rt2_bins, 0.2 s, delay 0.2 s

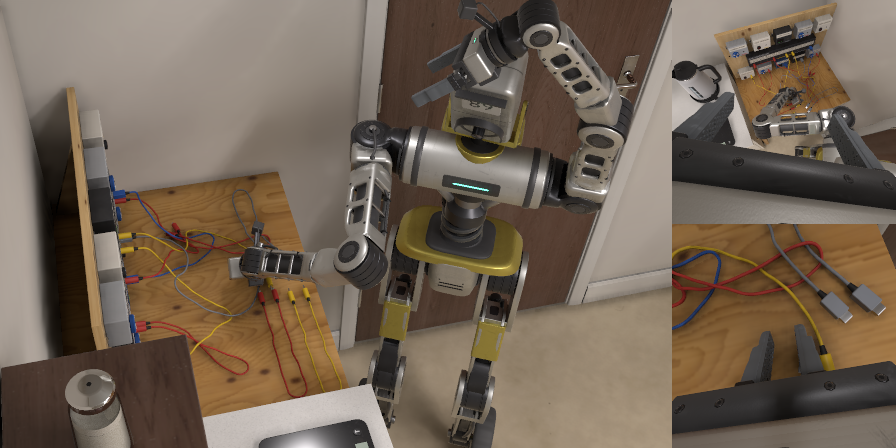R 154 -469 19, -55 -27 -79, -44 90 0, 26. L 273 -104 735, 4 -75 -67, -99 6 -12, 110. Base. Camera 1516 1 1646, -69 -14 -71, -24 97 5

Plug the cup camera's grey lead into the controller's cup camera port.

0 135 132 128 128 128 128 195 128 128 128 128 128 128 0 128 128 128
